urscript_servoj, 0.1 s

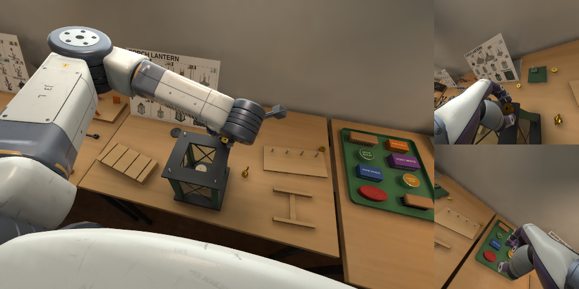R joints 86 101 -76 130 76 -65 35, 417 -409 1106, 0 0 -100, 100 -2 0, 22, tips 15 21 124, 15 73 125, 6 43 74, -10 40 66, -21 40 59. L joints 90 23 -103 120 55 -104 132, 463 72 985, 0 0 -100, -82 -57 0, 24, tips 15 -27 124, 23 -66 125, 6 -65 125, -10 -40 66, -22 -39 59. Torso joints 754. Base. Head 14 55. Camera 121 14 1454, 56 14 -82, 24 -97 0
servoj([1.4968, 1.7566, -1.3312, 2.2775, 1.3340, -1.1409, 0.6090]) # right
rq_move(196) # right
set_thumb([0.015, 0.021, 0.124]) # right
set_index([0.015, 0.073, 0.125]) # right
set_middle([0.006, 0.043, 0.074]) # right
set_ring([-0.010, 0.040, 0.066]) # right
set_little([-0.021, 0.040, 0.059]) # right
servoj([1.5626, 0.4005, -1.8062, 2.0929, 0.9671, -1.8073, 2.3034]) # left
rq_move(191) # left
set_thumb([0.015, -0.027, 0.124]) # left
set_index([0.023, -0.066, 0.125]) # left
set_middle([0.006, -0.065, 0.125]) # left
set_ring([-0.010, -0.040, 0.066]) # left
set_little([-0.022, -0.039, 0.059]) # left
set_torso([0.754])
set_base([0.000, 0.000, 0.0000])
set_head([0.2398, 0.9609])

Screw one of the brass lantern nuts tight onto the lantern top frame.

servoj([1.4953, 1.7568, -1.3357, 2.2789, 1.3292, -1.1363, 0.6118]) # right
set_middle([0.006, 0.044, 0.074]) # right
set_ring([-0.010, 0.040, 0.065]) # right
set_little([-0.021, 0.040, 0.060]) # right
servoj([1.6243, 0.5438, -1.8930, 2.2090, 0.8005, -1.4942, 1.9071]) # left
rq_move(236) # left
set_thumb([0.017, -0.041, 0.120]) # left
set_index([0.023, -0.059, 0.124]) # left
set_middle([0.006, -0.059, 0.123]) # left
set_ring([-0.010, -0.040, 0.063]) # left
set_little([-0.021, -0.039, 0.057]) # left
set_torso([0.755])
set_base([0.000, 0.000, -0.0001])
